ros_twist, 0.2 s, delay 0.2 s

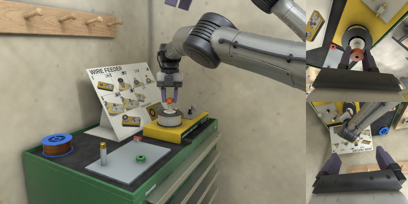R 554 -99 484, 34 -1 -94, 0 100 -1, 94. L 600 -139 149, 0 0 -100, -93 -36 0, 33. Base. Camera 208 663 351, 49 -84 -23, -86 -50 -1

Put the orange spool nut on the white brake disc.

right_twist: {linear: {x: 0.000, y: 0.000, z: 0.000}, angular: {x: 0.00, y: 0.00, z: 0.00}}
right_gripper: {position: 0.094}
left_twist: {linear: {x: 0.000, y: -0.002, z: -0.035}, angular: {x: 0.00, y: 0.00, z: 0.00}}
left_gripper: {position: 0.023}
cmd_vel: {linear: {x: 0.000, y: 0.000}, angular: {z: 0.00}}
